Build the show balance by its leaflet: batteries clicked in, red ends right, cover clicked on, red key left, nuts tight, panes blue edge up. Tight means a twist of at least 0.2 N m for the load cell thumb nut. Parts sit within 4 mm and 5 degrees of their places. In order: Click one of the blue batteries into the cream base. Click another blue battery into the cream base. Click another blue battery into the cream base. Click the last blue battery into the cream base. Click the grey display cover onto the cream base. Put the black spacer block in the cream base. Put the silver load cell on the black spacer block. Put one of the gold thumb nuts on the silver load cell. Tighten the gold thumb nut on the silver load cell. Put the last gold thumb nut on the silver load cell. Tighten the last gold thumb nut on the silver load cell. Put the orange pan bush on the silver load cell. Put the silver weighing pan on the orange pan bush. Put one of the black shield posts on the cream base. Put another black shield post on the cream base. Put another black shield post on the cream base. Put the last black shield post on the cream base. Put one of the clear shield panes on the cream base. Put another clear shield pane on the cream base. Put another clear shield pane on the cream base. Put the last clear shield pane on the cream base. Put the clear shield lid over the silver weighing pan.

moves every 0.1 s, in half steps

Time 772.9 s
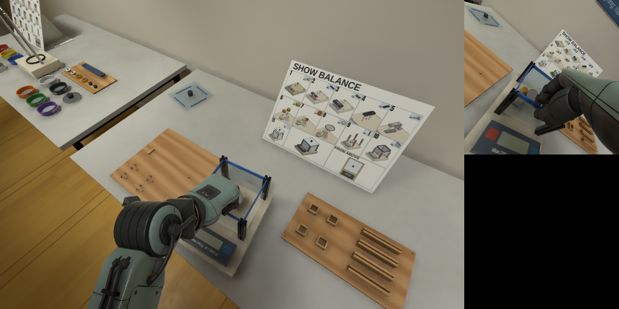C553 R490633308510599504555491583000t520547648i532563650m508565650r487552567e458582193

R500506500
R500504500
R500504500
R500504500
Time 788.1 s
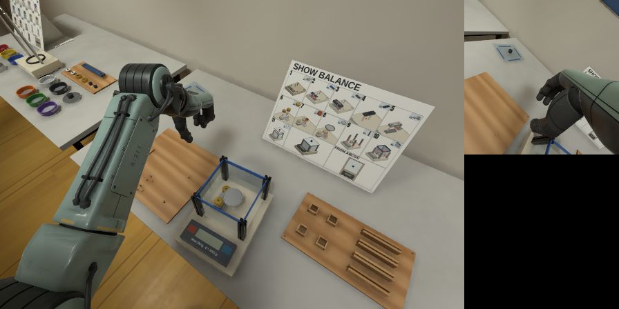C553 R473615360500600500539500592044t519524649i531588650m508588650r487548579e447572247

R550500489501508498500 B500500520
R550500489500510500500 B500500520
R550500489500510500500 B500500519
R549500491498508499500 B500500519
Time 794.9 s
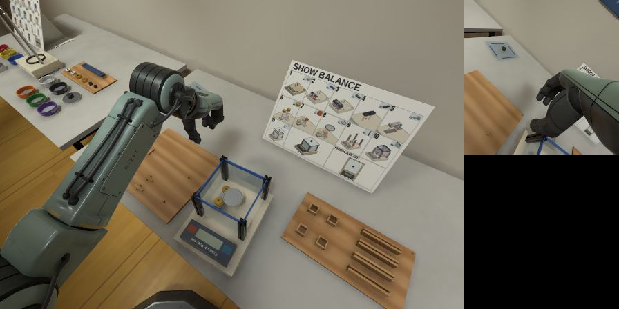C553 R479615359500600501542499591044t519524649i531588650m508588650r487548579e431577255

R514500474 B515500500
R517500473 B516500500
R517500473 B516500500
R516500472 B516500500
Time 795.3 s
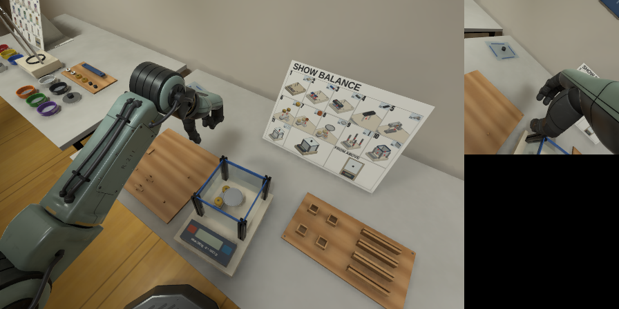C553 R479615358500600501542499591044t519524649i531588650m508588650r487548579e427578257

R516500472 B516500500
R518500471 B517500500
R518500471 B517500500
R516500472 B517500500
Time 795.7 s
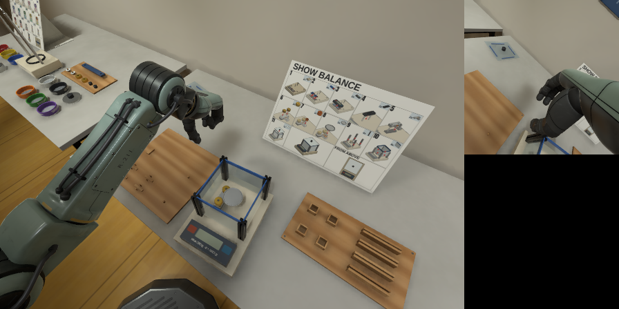C553 R479615358500600501542499591044t519524649i531588650m508588650r487548579e423579260

R518500471 B517500500
R518500471 B517500500
R518500471 B517500501
R517500470 B517500501
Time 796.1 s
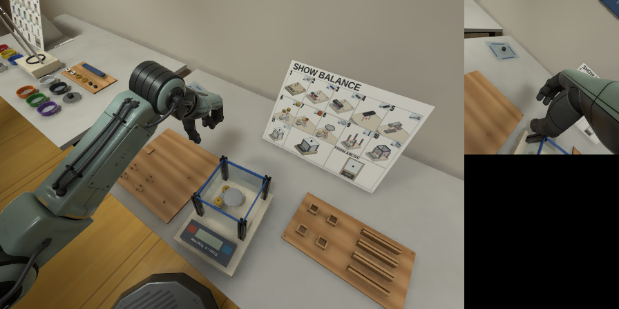C553 R479615359500600501542499591044t519524649i531588650m508588650r487548579e419579263

R518500469 B517500500
R518500471 B517500500
R518500471 B518500500
R518500471 B518500500
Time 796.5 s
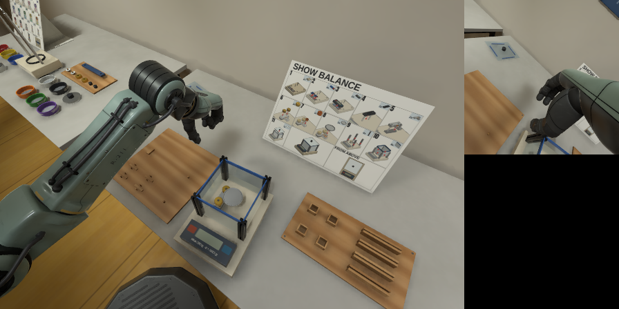C553 R478615358500600501542499591044t519524649i531588650m508588650r487548579e414580267

R518500471 B517500500
R519500470 B517500500
R518500469 B517500500
R517500470 B517500500
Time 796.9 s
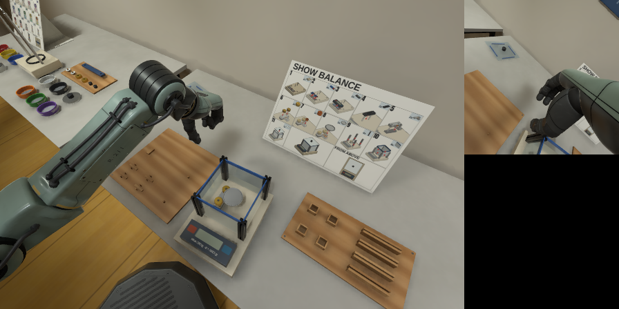C553 R478615358500600501542499591044t519524649i531588650m508588650r487548579e410580271

R517500473 B517500500
R517500473 B517500500
R518500471 B517500500
R518500471 B517500500
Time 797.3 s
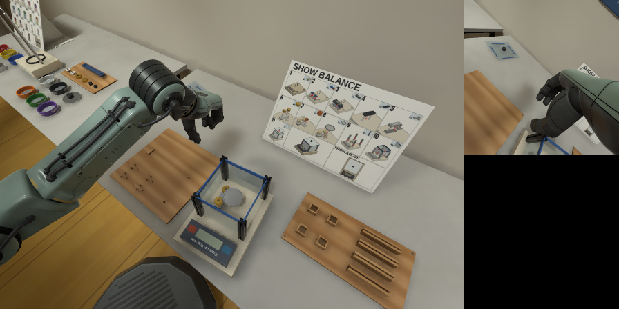C553 R479615358500600501542499591044t519524649i531588650m508588650r487548579e406580276

R517500473 B517500500
R516500472 B516500500
R516500472 B516500500
R516500472 B516500501
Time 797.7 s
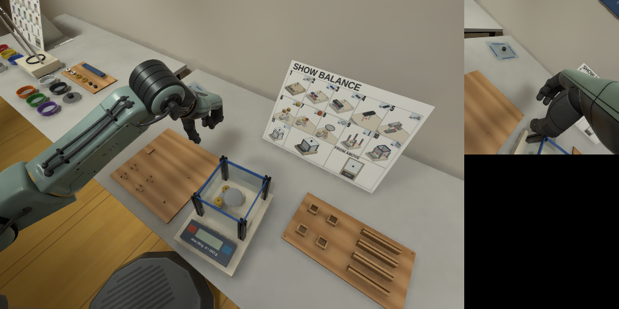C553 R478615359500600501542499591044t519524649i531588650m508588650r487548579e402581281

R516500475 B516500501
R516500475 B515500500
R516500475 B515500500
R516500475 B514500500
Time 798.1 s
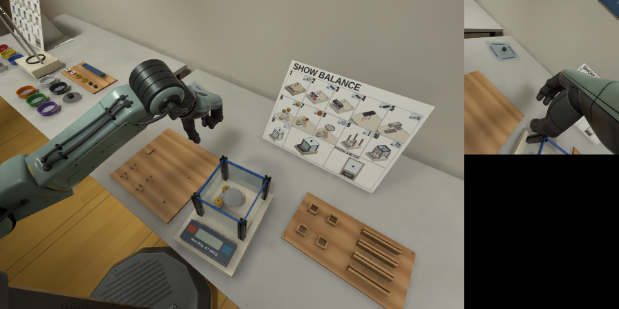C553 R478615359500600501542499591044t519524649i531588650m508588650r487548579e399581286

R515500476 B514500500
R515500476 B514500500
R512500477 B514500500
R512500477 B513500500
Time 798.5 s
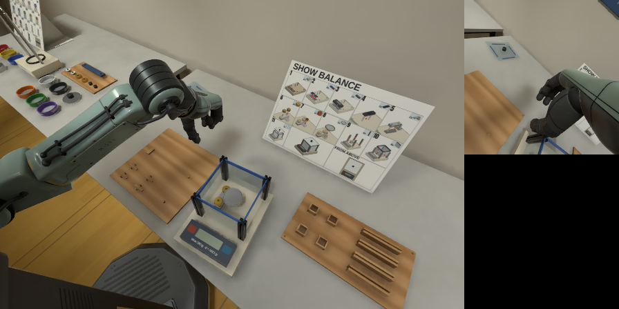C553 R478615359500600501542499591044t519524649i531588650m508588650r487548579e396581290

R514500478 B513500500
R514500478 B513500500
R513500480 B512500500
R512500481 B511500500
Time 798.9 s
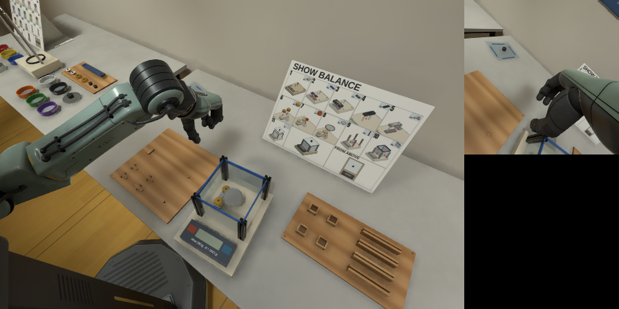C553 R478615359500600501542499591044t519524649i531588650m508588650r487548579e394581294

R512500481 B511500500
R512500481 B511500500
R511498483 B510500500
R511498483 B510500500
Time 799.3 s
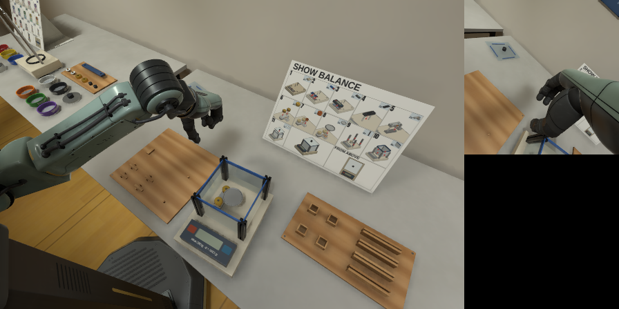C553 R478615359500600501542499591044t519524649i531588650m508588650r487548579e393580298

R511500483 B510500500
R510500485 B509500500
R507500485 B508500500
R507500485 B508500500
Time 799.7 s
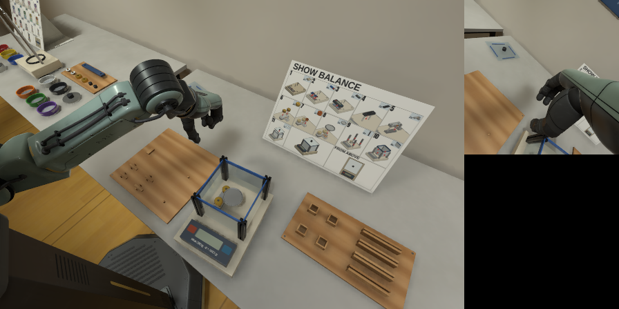C553 R478615359500600501542499591044t519524649i531588650m508588650r487548579e392580301

R508500488 B507500500
R506500490 B506500500
R506500490 B506500500
R506500490 B506500500
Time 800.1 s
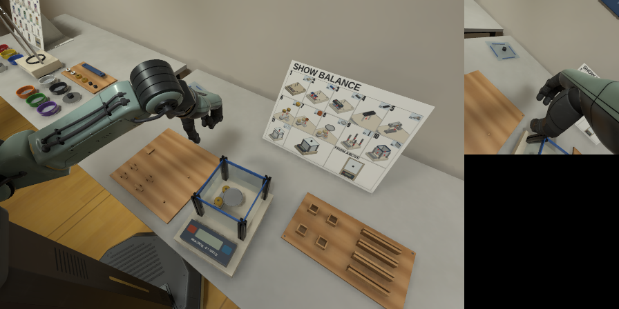C553 R478615359500600501542499591044t519524649i531588650m508588650r487548579e391580303

R505500492 B505500500
R504500493 B505500500
R504500493 B504500500
R503500495 B503500500
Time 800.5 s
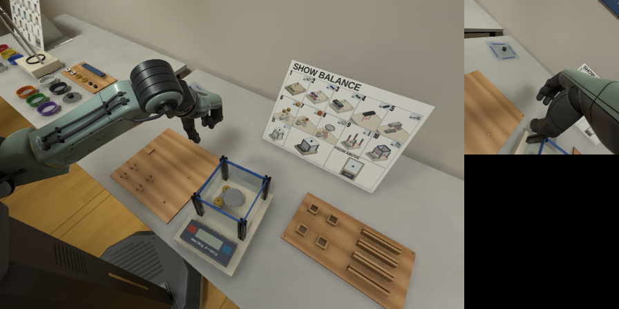C553 R478615359500600501542499591044t519524649i531588650m508588650r487548579e390580305

R502500494 B503500500
R502500494
B501500500
R501500498
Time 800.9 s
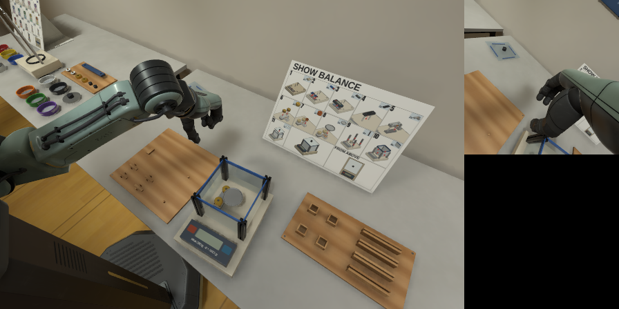C553 R478615359500600501542499591044t519524649i531588650m508588650r487548579e390580305

B501500500
hold
hold
hold
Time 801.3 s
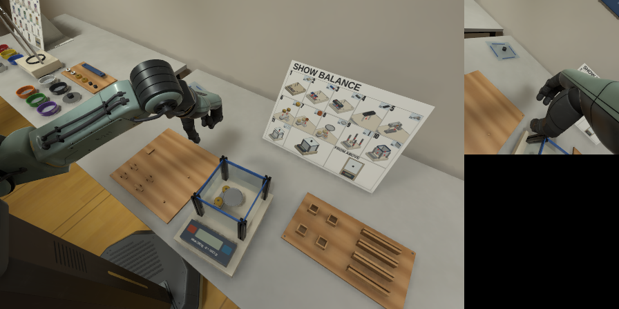C553 R478615359500600501542499591044t519524649i531588650m508588650r487548579e390580306

hold
R498500511
R492500523
R488500537500498500500
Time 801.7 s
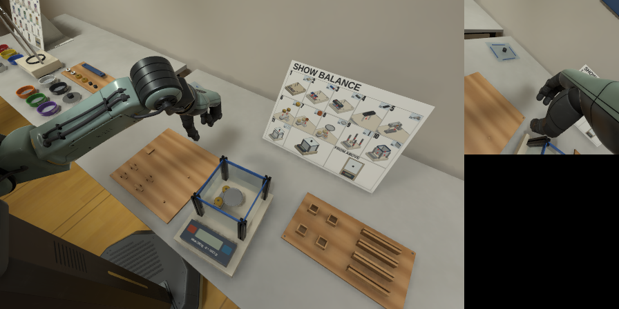C553 R477615361500600501542499591044t519524649i531588650m508588650r487548579e390580306

R486500548
R484502561500498500500
R481502571500498500500
R480500575501498498500
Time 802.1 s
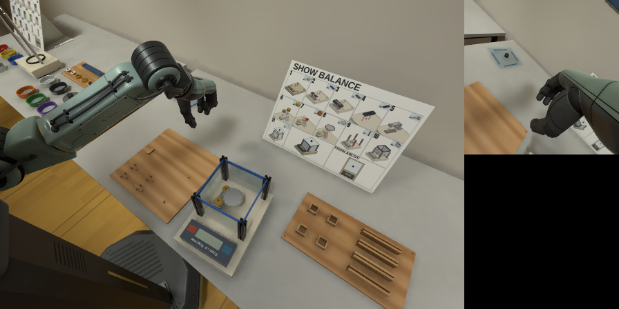C553 R473616377500600500540500592044t519524649i531588650m508588650r487548579e391580309

R480500575501496498500
R479500574
R479500574502498501500
R479500574502498501500
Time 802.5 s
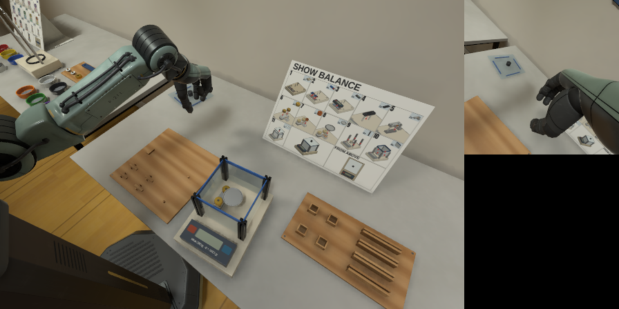C553 R469616393500600500538500592044t519524649i531588650m508588650r487548579e393579315

R477500573501496498500
R479500574501496498500
R479502574
R480500575502498501500
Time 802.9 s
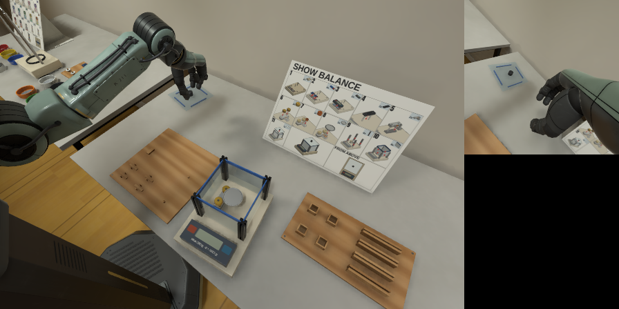C553 R464616410500600500536500593044t519524649i531588650m508588650r487548579e395577322

R480500575
R481500574501498498500
R480500572501496498500
R477500573
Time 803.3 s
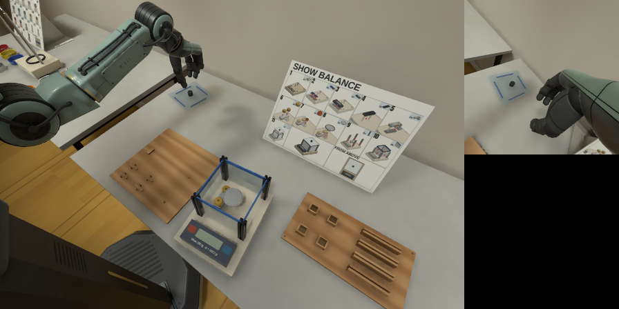C553 R459616427500600500534500594044t519524649i531588650m508588650r487548579e398573331

R478498576503498499500
R478498576503498499500
R479500574501496498500
R479500574
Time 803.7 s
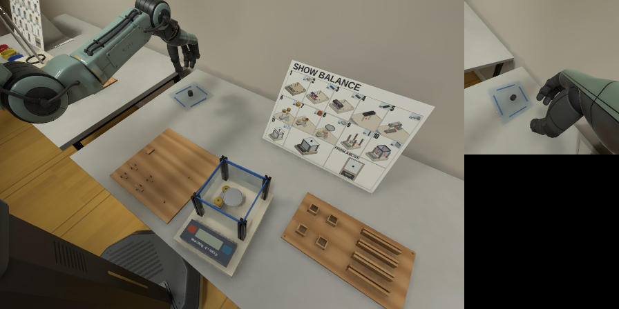C553 R455617443501600500532500595044t519524649i531588650m508588650r487548580e400568342

R479498574502498501500
R479498574502498501500
R480498572501498498500
R483500563501498498500
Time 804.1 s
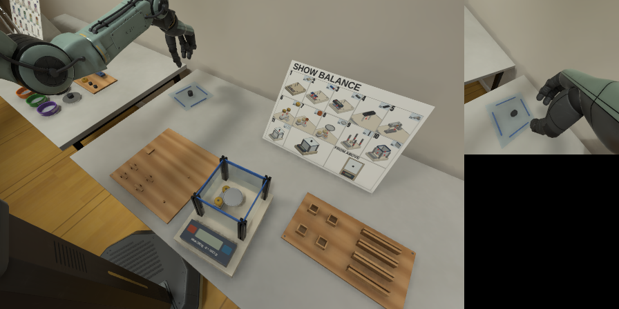C553 R450616458501600500531500595044t519524649i531588650m508588650r487548580e402561354

R488500552
R490500538502498501500
R493498526
R494500513
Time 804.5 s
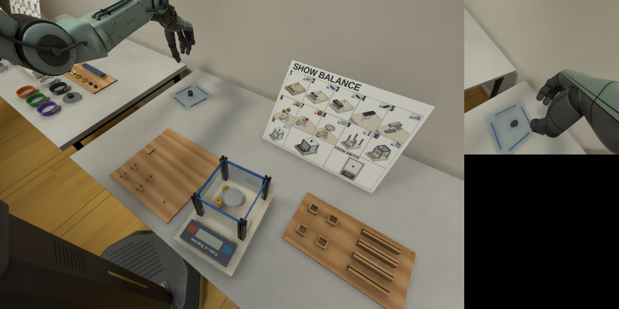C553 R448616468500600500529500596044t519524649i531588650m508588650r487548580e404555361

R498498503501500498500
hold
R500500500
hold
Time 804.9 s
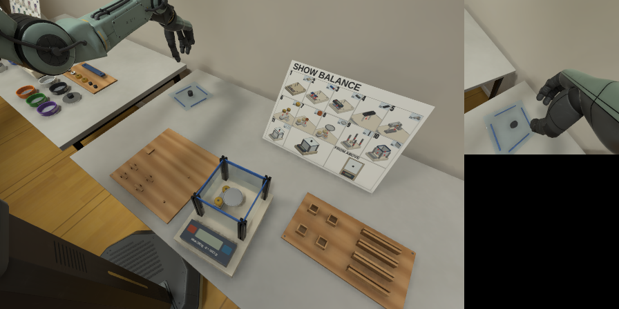C553 R448616468501600500529500596044t519524649i531588650m508588650r487548580e403555362

hold
R500506500e501508498
R500518500e501520498
R498532499e501534498
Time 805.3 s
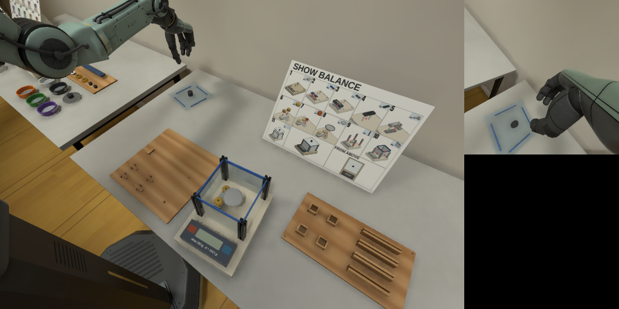C553 R448619468501600500529500596044t519524649i531588650m508588650r487548580e403557362

R500542500e500540500
R500552500e500542500
R500550500e500542500
R500544500e500542500
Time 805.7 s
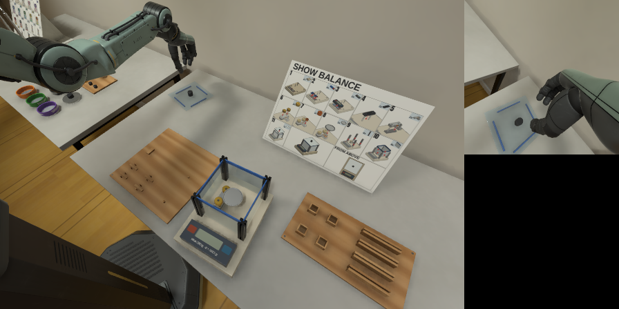C553 R448630468501600500529500596044t519524649i531588650m508588650r487548580e403566362

R500542500e500542500
R500540500e501542498
R500540500e499542497
R500540500e499542497
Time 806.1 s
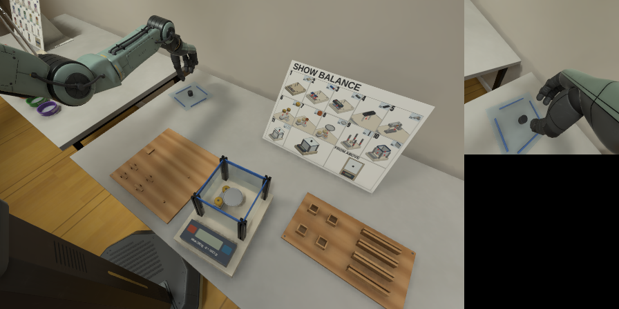C553 R448638468501600500529500596044t519524649i531588650m508588650r487548580e403575362

R498542499e499542497
R498540499e500542500
R500540500e500542500
R500536500e500542500
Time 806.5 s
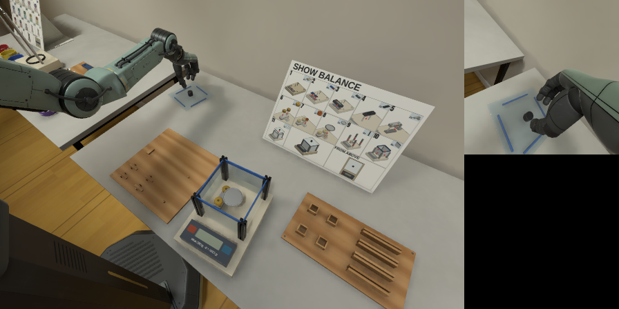C553 R448649468501600500529500596044t519524649i531588650m508588650r487548580e403584362

R500526500e501542498
R500514500
hold
hold
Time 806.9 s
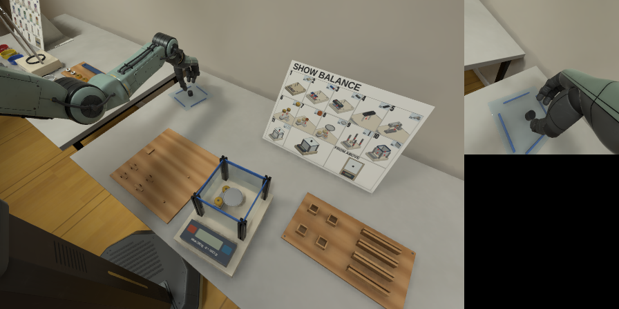C553 R448651468501600500529500596044t519524649i531588650m508588650r487548580e403590362

hold
hold
hold
R500506500
R499510497
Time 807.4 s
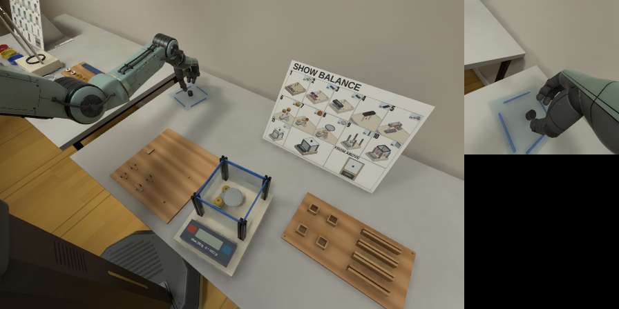C553 R448652468501600500529500596044t519524649i531588650m508588650r487548580e403590362

R499510497
R501512498
R500512500
R500510500
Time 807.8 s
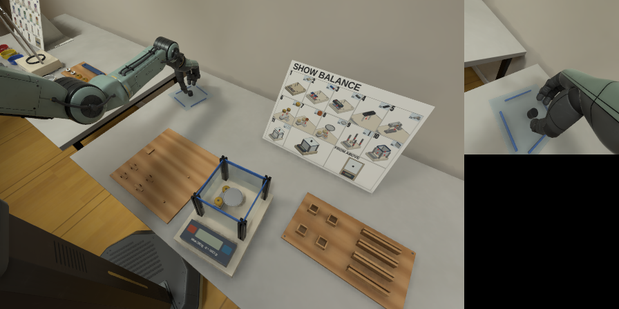C553 R448655468501600500529500596044t519524649i531588650m508588650r487548580e403590362

R500510500
R500512500
R500512500
R500510500
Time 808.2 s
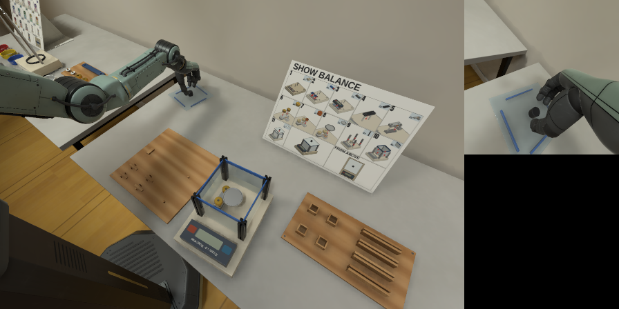C553 R448657468501600500529500596044t519524649i531588650m508588650r487548580e404589362

R498512499
R498512499
R500512500
R500510500
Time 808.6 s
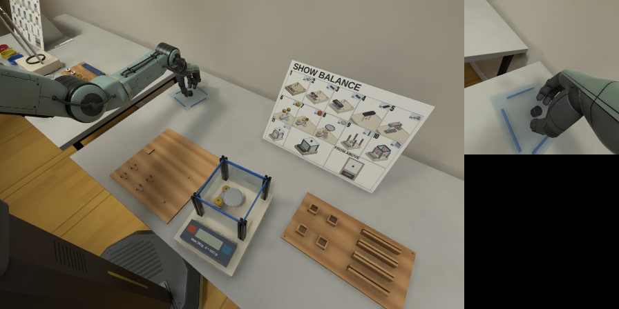C553 R448660468501600500529500596044t519524649i531588650m508588650r487548580e404589362

R501510498
R500510500
R500510500
R500508500
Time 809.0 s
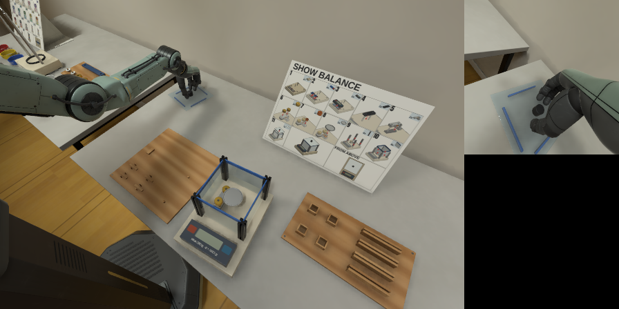C553 R448662467501600500529500596044t519524649i531588650m508588650r487548580e404589363

R500508500
R500506500
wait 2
R500500500
Rt500503500i500498500m500498500
R500498500t500502500i500499500m500499500
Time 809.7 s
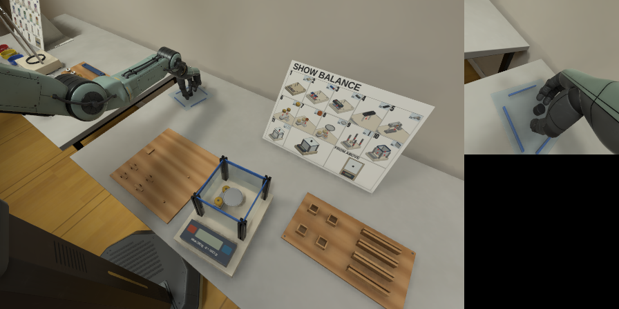C553 R448663468501600500529500596044t519524649i531587650m508588650r487548580e404588363

Rt501507499i500497499m500497499r500500499
Rt501513498i499494499m499494498r500500496
Rt501519496i499491498m499491497
Rt499497501i500500501m500499501r500500502
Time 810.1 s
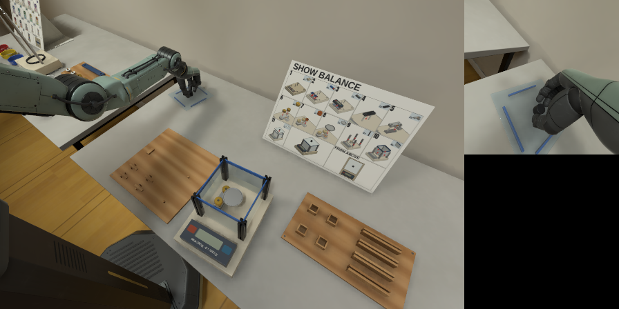C553 R448663468501600500529500596024t520538647i530581649m508581648r487549576e404588363

Rt499497501i500501501m500501501r500500502
Rt500502500i500498500m500498500r500501499
Rt502515496i499492498m500492498r500500496
Rt500497501i501500500m500501501r500500502
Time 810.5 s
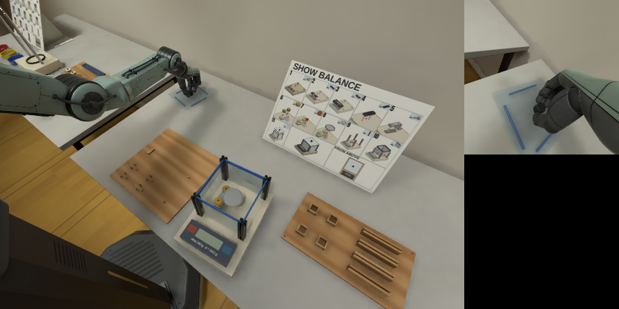C553 R448663468501600500529500596019t520541647i530578649m508578648r487549576e404588363

Rt499493502i501503501m500500502
Rt500499501i500500501m500501501r500500503
Rt501511497i499495499m500495498r500500497
Rt502519495i499490498m500492497
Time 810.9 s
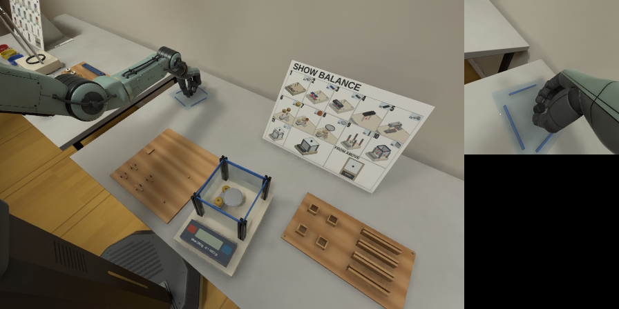C553 R448663468501600500529500596020t520539647i530579650m508578649r487549579e404588363

Rt499498501i500499500m500498501r500500501
Rt500498501i500499500m500500501
Rt500506499i499496499m500497499r500500499
Rt501512496i499494498m500496497r500500496
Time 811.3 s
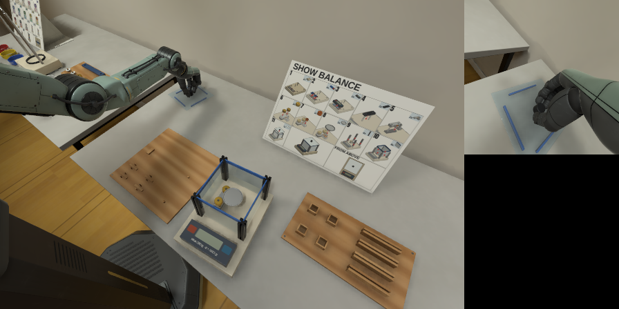C553 R448663468501600500529500596018t520540648i530577650m508576649r487549578e404588363

Rt501509497i500496499m500497498
Rt501509497i500494499m500496499r500500497
Rm500495499r500500497
Rt501510498r500501497
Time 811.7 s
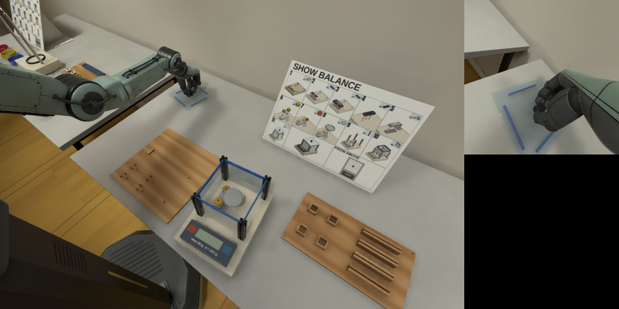C553 R448663468501600500529500596016t520542647i531577650m508576649r487549574e404588363

Rt501510497i499494498r500501497
Rt501511497i499493498m500495498r500501497
Rt501512496m500494498r500501497
Rr500501497
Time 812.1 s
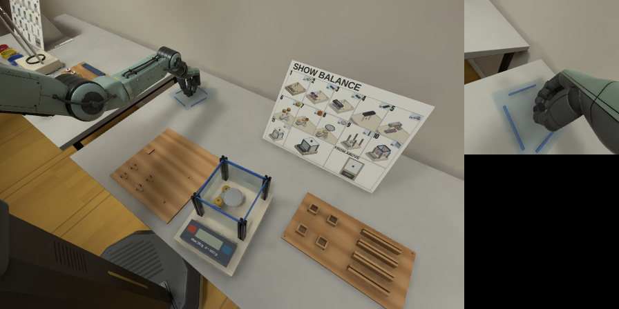C553 R448663468501600500529500596015t520542648i531576650m508575649r487550570e404588363

Rt501513496r500501498
Ri498492498r500501499
hold
Rt502514496
R500496500m500493498
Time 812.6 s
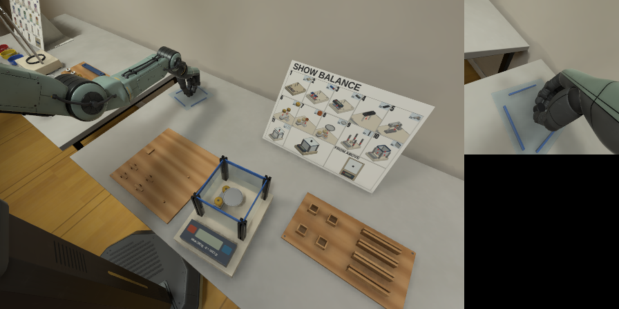C553 R448663468501600500529500596015t520542648i530576650m508575649r487551568e404588363

R500492500t502515495
R500488500
R498484499t502516495i499491497
R498478499m499493497
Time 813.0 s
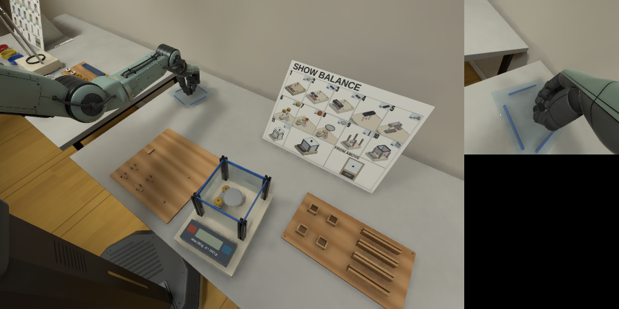C553 R448660467501600500529500596015t520542648i531576650m508575649r487551568e404589362

R498476499
R498484499
R500494500
hold
